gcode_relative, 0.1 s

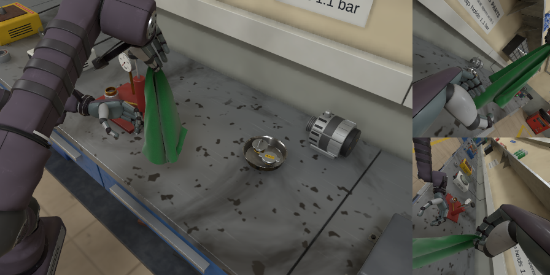R 297 -524 435, 32 -31 -90, 89 42 17, 0, tips 16 37 140, 21 48 142, 4 43 141, -13 43 136, -28 45 121. L 353 -414 192, -83 -52 -21, -53 85 -1, 52, tips 15 -9 139, 21 -75 140, 3 -76 141, -13 -76 136, -28 -79 121. Camera -406 -609 856, 73 -4 -68, -5 -100 0

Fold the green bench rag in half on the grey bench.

T1 G91 G1 X0.0 Y-0.6 Z0.1 A0.4 B0.0 C1.7 S0.0
T2 G91 G1 X-1.1 Y-1.9 Z0.2 A0.1 B0.5 C0.0 S49.0
T2 M100 (thumb) 0.0 -4.0 0.0
T2 M100 (index) -0.9 1.5 0.1
T2 M100 (middle) 0.0 1.0 0.0
